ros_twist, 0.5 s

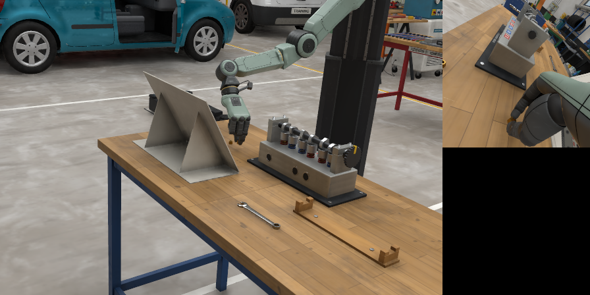R 570 -385 899, -1 0 -100, 83 56 -1, 0, tips 19 43 148, 22 70 150, 8 53 78, -13 50 70. Base. Camera 2388 -58 1549, -92 -20 -35, -23 97 7

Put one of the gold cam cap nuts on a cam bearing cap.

twist: {linear: {x: 0.020, y: 0.031, z: 0.143}, angular: {x: -0.01, y: -0.01, z: 0.27}}
gripper: {position: 0.000}
thumb: {thumb_x: 0.000, thumb_y: 0.000, thumb_z: 0.000}
index: {index_x: 0.000, index_y: 0.000, index_z: 0.000}
middle: {middle_x: 0.000, middle_y: 0.002, middle_z: -0.001}
ring: {ring_x: 0.000, ring_y: 0.000, ring_z: 0.000}
cmd_vel: {linear: {x: 0.000, y: 0.000}, angular: {z: 0.000}}
